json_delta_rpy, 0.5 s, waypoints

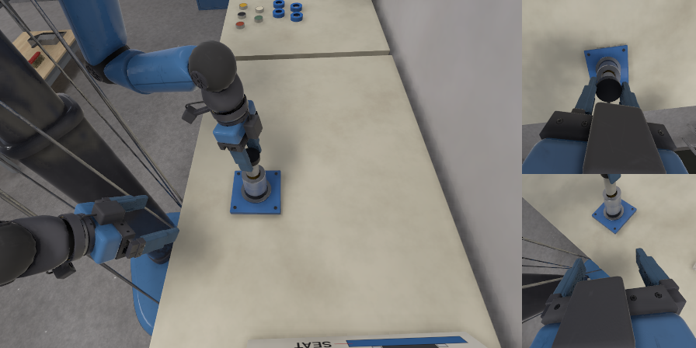R 237 24 172, 4 70 -71, 100 -5 0, 94. L 277 253 157, 16 6 -98, 34 -94 0, 44. Base. Camera 558 10 634, -40 39 -83, 76 64 -7

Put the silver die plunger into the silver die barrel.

{"right": {"position": {"x": -0.1, "y": -0.1, "z": 0.1}}, "left": {"position": {"x": 2.6, "y": -0.2, "z": -4.3}, "rotation": {"roll": 0.0, "pitch": -0.1, "yaw": 0.0}, "grip": 0.36}, "base": {"forward": -0.1, "left": -0.1, "turn_left": 0.0}}
